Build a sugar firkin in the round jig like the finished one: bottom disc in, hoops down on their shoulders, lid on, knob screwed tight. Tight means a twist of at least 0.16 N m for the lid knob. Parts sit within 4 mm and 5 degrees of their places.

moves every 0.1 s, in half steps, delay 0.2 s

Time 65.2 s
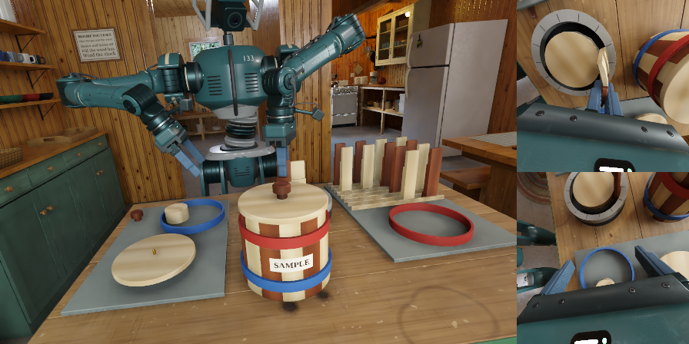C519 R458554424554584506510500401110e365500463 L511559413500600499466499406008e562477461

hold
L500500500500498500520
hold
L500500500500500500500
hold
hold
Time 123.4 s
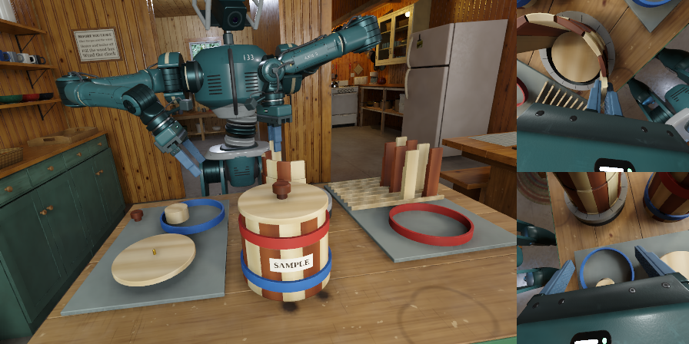C519 R458554424554584506510500401110e365499463 L508552446500600500448500585008e577477469

L501508502
L501510502
L500510500
L498512501
L497512500
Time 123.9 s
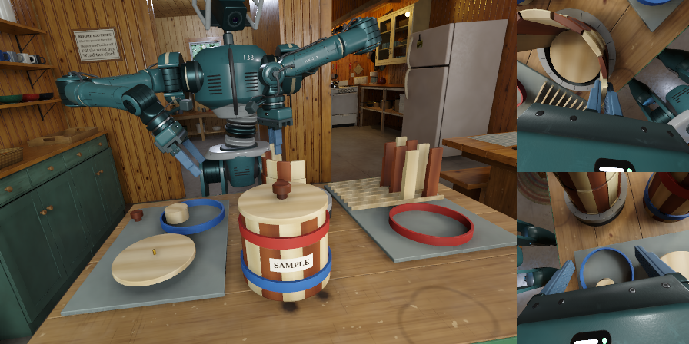C519 R458554424554584506510500401110e365499463 L508554446500600500447500585008e577478469

L497512500
L497510500
L499508498
L500506500
L500506500
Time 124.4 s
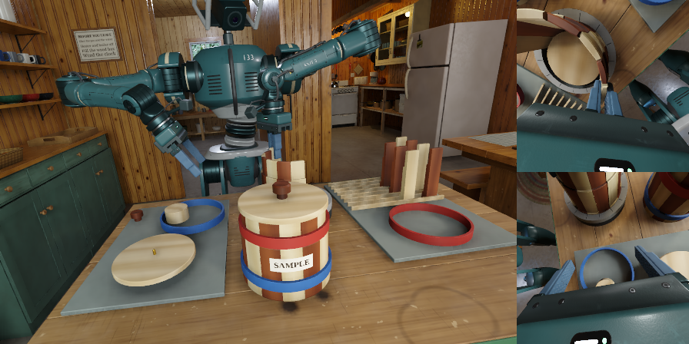C519 R458554424554584506510500401110e365499463 L508557446500600500447500585008e576480468

hold
hold
hold
L500496500
L500494500500502503500
hold
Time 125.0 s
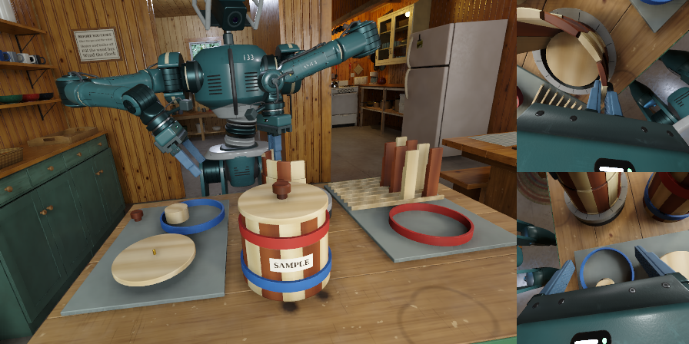C519 R458554424554584506510500401110e365499463 L508558446500600500447500585008e576480468

L497498500500500500500
L497500500
L499502498
L500504500
hold
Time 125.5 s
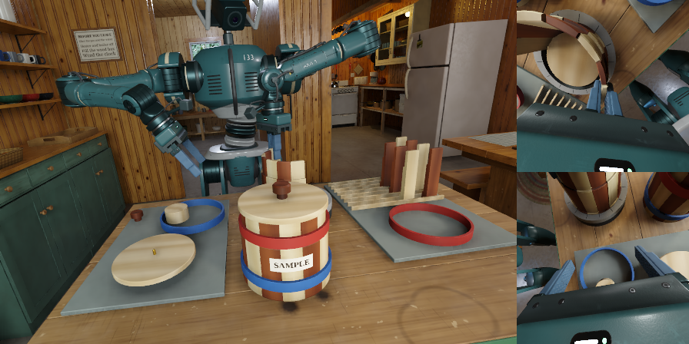C519 R458554424554584506510500401110e365499463 L507557446500600500448500585008e576480468

hold
L501500502
hold
hold
hold
L500500500500500500520
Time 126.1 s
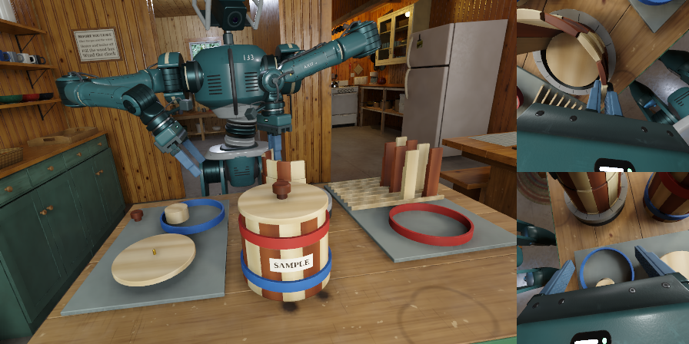C519 R458554424554584506510500401110e365499463 L508558446500600500448500585008e576481468

hold
hold
hold
hold
hold
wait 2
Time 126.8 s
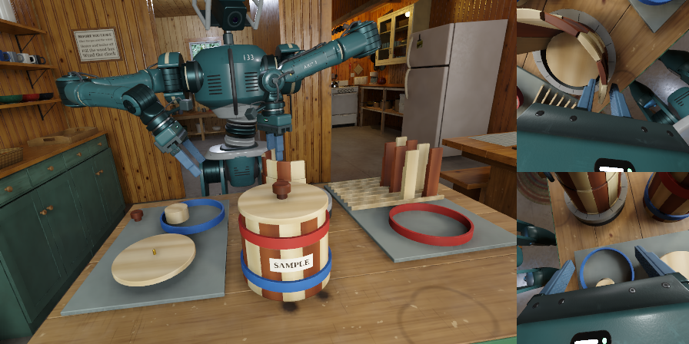C519 R458554424554584506510500401110e365499463 L508558446500600500448500585028e576481468

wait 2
L500494500
L500486500
L500476500
L500468500e500478507
L500456500
L508448501500502500500
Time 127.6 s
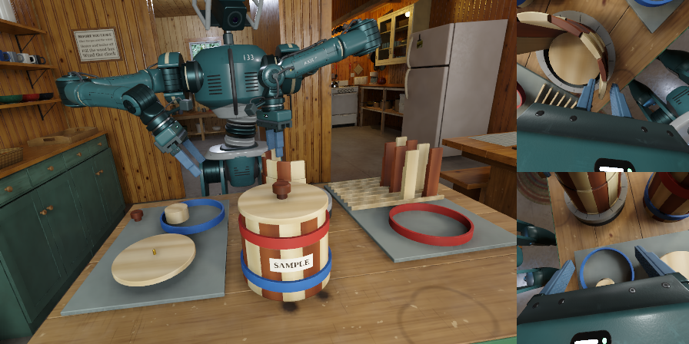C519 R458554424554584506510500401110e365499463 L508553446500600500448500585028e577478469

L545460504500506500500
L583482506500512500500
L603496510500514500500e576510571
L603502510500514500500
L603502510502514499500
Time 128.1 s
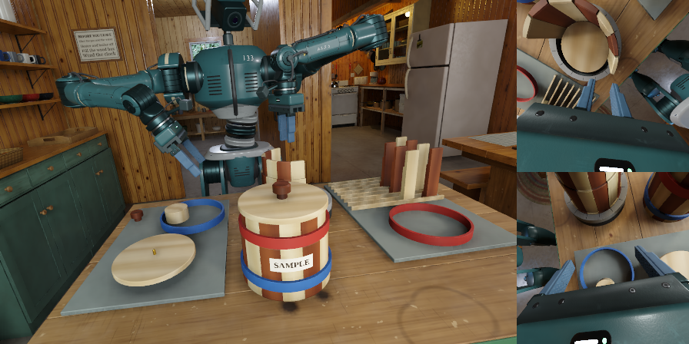C519 R458554424554584506510500401110e365499463 L523545447499600500454500589028e589476481

L603500510502514499500
L604502511500516500500
L604504511499516498500
L603504510500514497500e533520577
L601502506500514497500
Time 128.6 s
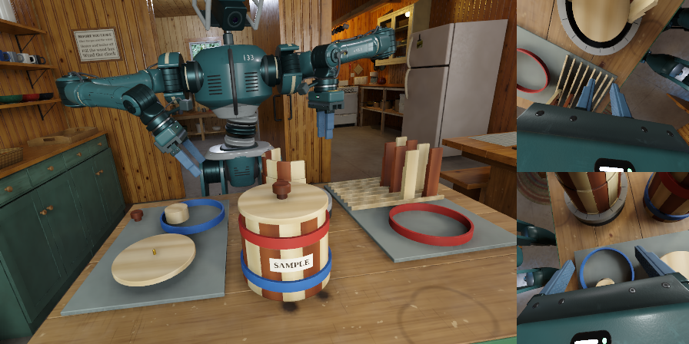C519 R458554424554584506510500401110e365499463 L547546450499600500466500594028e602482498

L602502508500514500500
L605502513500514500500
L607504512500516497500
L602504508500516497500
L595512505500514500500
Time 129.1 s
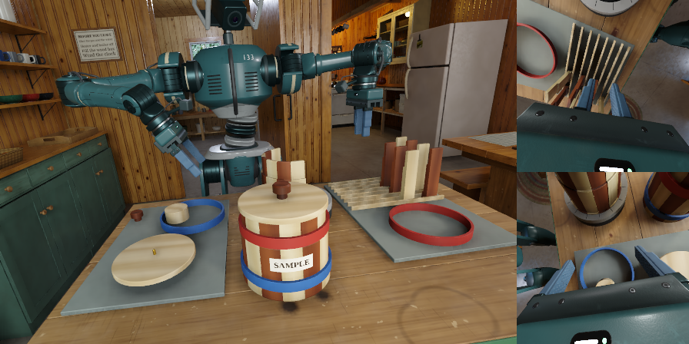C519 R458554424554584506510500401110e365499463 L578547453500600500480500598028e610490522

L586524507500512500500
L552538504
L520546500
L500546497
L498540497
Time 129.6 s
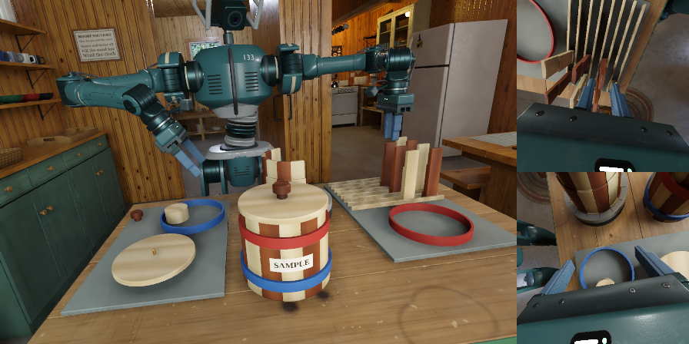C519 R458554424554584506510500401110e365499463 L595553454499600500488500599028e610493528

L499530498499500498500
L501522502
L500514503
L498510501
L500504500
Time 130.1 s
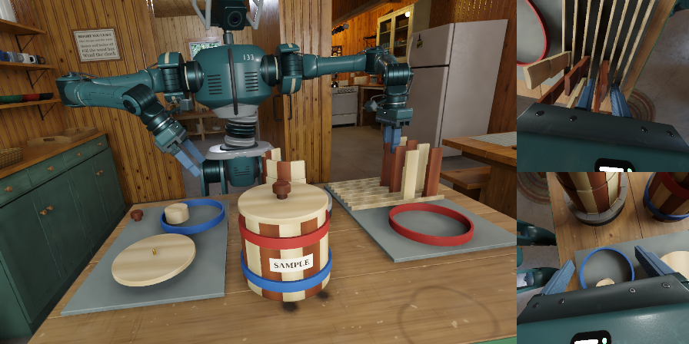C519 R458554424554584506510500401110e365499463 L595561454500600500488500599028e610494527

hold
L500500500500500500472
hold
hold
hold
hold
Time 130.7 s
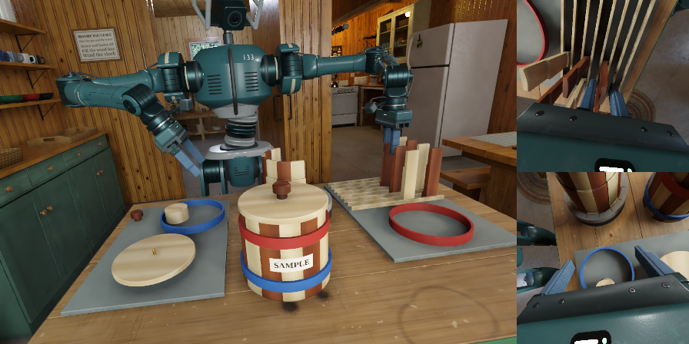C519 R458554424554584506510500401110e365499463 L595562454500600500488500599018e610494527

hold
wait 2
L500494500
L498490501
L498484501
L498478501
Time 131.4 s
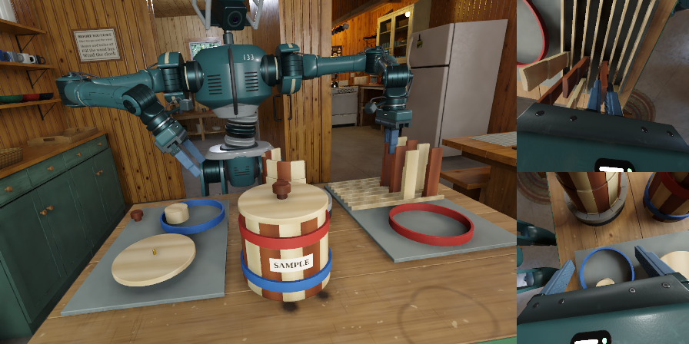C519 R458554424554584506510500401110e365499463 L595562454500600500488500599008e610494527

L501468502
L498460501
L482448498
L462442498
L438460493
